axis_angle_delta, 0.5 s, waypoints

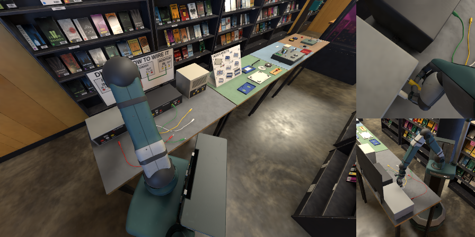R 371 -303 33, 47 38 -80, -52 -62 -59, 1, tips 17 35 106, 19 55 108, 7 45 63. Base. Head -75 52. Camera -40 100 750, 17 -60 -78, -96 -27 0

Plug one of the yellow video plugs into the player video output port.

position: 0.3 -0.3 0.0; rotation: -0.77 0.64 -0.02 0.1; thumb: 0.1 0.7 -0.3; index: 0.1 -0.7 -0.4; middle: 0.0 0.0 0.1
base: 0.0 0.0 0.0
head: 0.2 0.0
